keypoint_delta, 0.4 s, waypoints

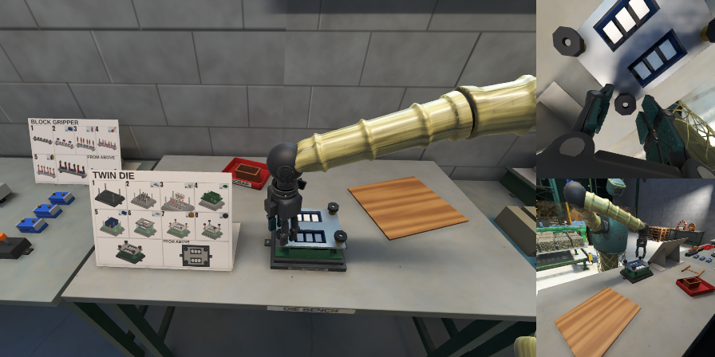R 40 516 424, 0 100 0, 51 0 -86, 48. Base. Camera 659, 0 62 79, 100 0 0

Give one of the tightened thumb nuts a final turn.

R500508500516499474484500526 B500500500
